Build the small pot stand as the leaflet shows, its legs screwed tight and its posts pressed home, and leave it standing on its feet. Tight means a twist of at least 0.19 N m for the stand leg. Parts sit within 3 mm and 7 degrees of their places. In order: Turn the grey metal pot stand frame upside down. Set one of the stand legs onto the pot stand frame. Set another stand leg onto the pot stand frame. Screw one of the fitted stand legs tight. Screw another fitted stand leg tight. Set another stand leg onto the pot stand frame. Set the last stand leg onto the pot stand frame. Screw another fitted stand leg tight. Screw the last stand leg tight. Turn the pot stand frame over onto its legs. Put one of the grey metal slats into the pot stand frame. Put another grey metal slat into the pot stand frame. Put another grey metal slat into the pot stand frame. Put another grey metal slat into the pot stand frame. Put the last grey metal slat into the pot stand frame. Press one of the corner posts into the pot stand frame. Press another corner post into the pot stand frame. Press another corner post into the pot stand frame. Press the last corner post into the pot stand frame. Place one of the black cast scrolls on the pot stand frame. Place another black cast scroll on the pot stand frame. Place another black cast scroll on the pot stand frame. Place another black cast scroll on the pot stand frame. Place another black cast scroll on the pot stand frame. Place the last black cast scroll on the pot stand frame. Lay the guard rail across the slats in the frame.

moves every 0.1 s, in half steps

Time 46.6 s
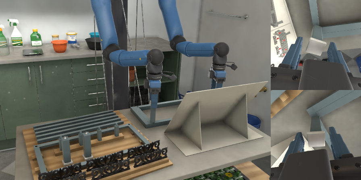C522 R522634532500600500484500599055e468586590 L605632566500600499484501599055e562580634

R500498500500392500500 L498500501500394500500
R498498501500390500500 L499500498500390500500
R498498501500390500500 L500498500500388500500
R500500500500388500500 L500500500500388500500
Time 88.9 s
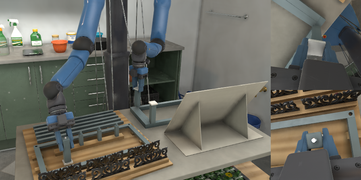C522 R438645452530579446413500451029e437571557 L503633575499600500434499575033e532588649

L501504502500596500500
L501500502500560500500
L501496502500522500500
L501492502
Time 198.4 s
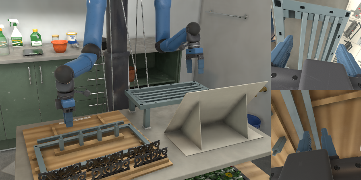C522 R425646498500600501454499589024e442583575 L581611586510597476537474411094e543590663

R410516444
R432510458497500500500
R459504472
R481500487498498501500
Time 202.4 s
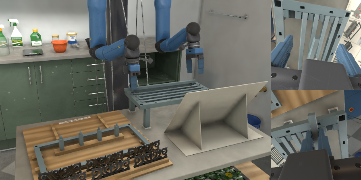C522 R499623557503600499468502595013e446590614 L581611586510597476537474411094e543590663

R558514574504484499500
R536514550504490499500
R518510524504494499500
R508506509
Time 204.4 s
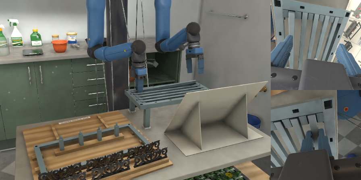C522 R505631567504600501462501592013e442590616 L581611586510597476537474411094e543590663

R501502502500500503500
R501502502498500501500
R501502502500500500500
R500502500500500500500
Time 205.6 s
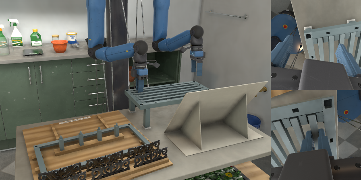C522 R506632567500600499462501592014e443590615 L589619609506599491503490401094e538590671

R500486500500500497500 L541544616527552501500
R500472497499498496500 L540544615527552501500
R498462488496492495500 L540544615528550503500
R492458475493484495517 L541542613528548506500
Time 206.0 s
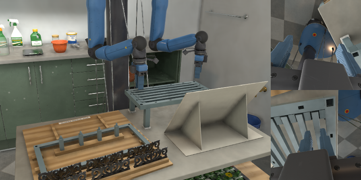C522 R505625565503600497457504590019e444590615 L598629635503600509465509407094e532590674

R483472457489470496500 L543540609528542508500
R473490439489456499500 L541536601525536508500
R467504426488448502500 L531526575518528506500
R465512417487444503500 L519516549513518503500
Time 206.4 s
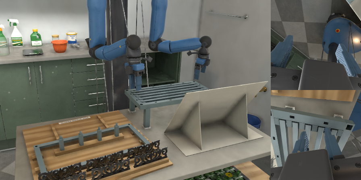C522 R499624551506599490429511570036e445590615 L605636654501597523442519421094e532590672

R461516415487442506500 L510506525508508501500
R459518415485442507500
R460520414484444508500
R462522412484444508500
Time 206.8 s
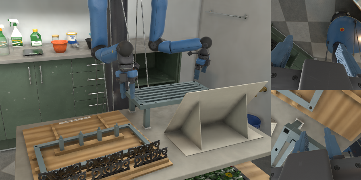C522 R491628532508598483406513532036e449590611 L606637656501597525441521422094e532590672

R462522412484442508500
R461524415484442508500
R465524417482444510500
R468526420482446510500 L500500500
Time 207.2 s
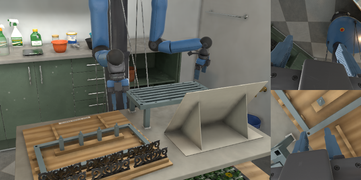C522 R483633513511596475401508487036e451590604 L606637656501597525441521422094e532590672

R477530428484448508500
R485530437485452507500
R492524455488462505500 L500500500
R497518474493476504500
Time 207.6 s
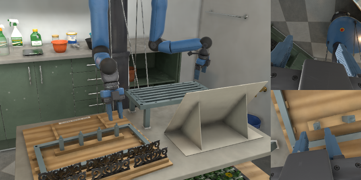C522 R479639501516594470410501456036e452589597 L606637656501597525441521422094e532590672

R498508488496490501500
R500502497
R501500502500500500500
hold
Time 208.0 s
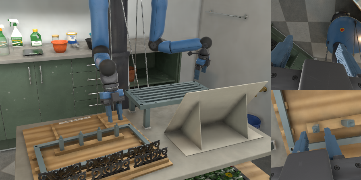C522 R479640501516594470412500453036e452589596 L606637656501597525441521422094e532590672

R500502500
R502510496
R504522492
R507534489
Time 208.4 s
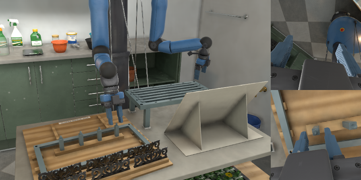C522 R480644499516594470412500453036e453589595 L606637656501597525441521422094e532590672

R507540486498500501464
R505534488
R504522492
R502510496
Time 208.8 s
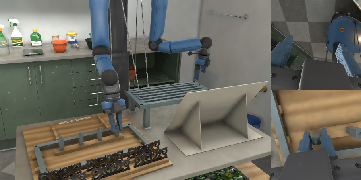C522 R481650497516594469412500453016e453588592 L606637656501597525441521422094e532590672

R500502500
hold
hold
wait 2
R500492500
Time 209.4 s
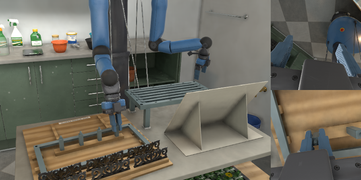C522 R481650497516594469412500453015e454588592 L606637656501597525441521422094e532590672

R503480503
R515470506
R533464512503500500500
R563466523506500498500
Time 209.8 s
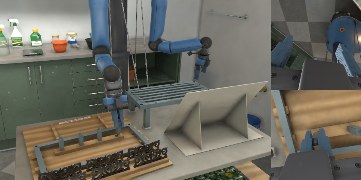C522 R485644498515594470412500453015e454588593 L606637656501597525441521422094e532590672

R588470534
R601474541503500497500
R605476546504500499500
R607476549
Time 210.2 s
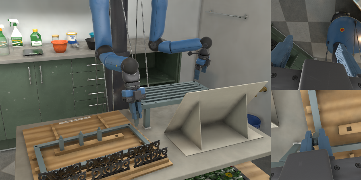C522 R506638507516595473411502454015e459588593 L606637656501597525441521422094e532590672

R607474549
R607474549
R609470550
R606468550
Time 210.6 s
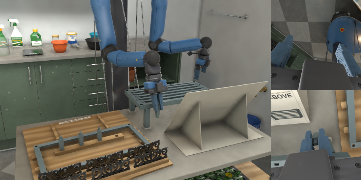C522 R530632518516595473411502454015e467587592 L606637656501597525441521422094e532590672

R605466549497498500500
R602466548
R599468548497500500500
R602470548
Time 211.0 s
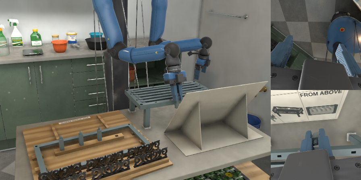C522 R553625529516594471411500453015e479583591 L606637656501597525441521422094e532590672

R606472550497502500500
R606472553497502500500
R603476555499502498500
R603480555499504498500
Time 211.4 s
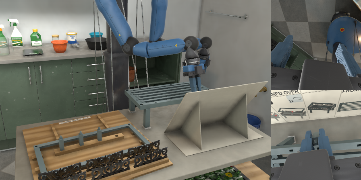C522 R577620541515594469411499455015e495575591 L606637656501597525441521422094e532590672

R601482557499504498500
R598482562502504499500
R589486567502506499500
R571494561502506499500
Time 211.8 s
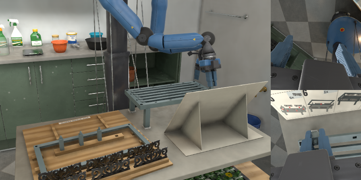C522 R598616555514594468409499459015e513562594 L606637656501597525441521422094e532590672

R552502551502504499500
R529506533502502499500
R511508514
R503506503
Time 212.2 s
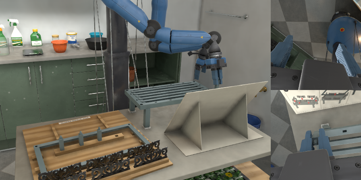C522 R606618562513594468408500461015e520554596 L606637656501597525441521422094e532590672

hold
hold
hold
R498500501500502500500
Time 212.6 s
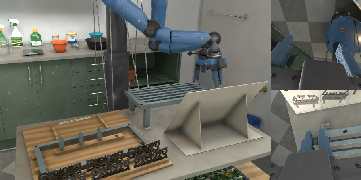C522 R606618562514594469408500461015e520554596 L606637656501597525441521422094e532590672

R497500505
R495502507
R495504507498500501500
R497504505
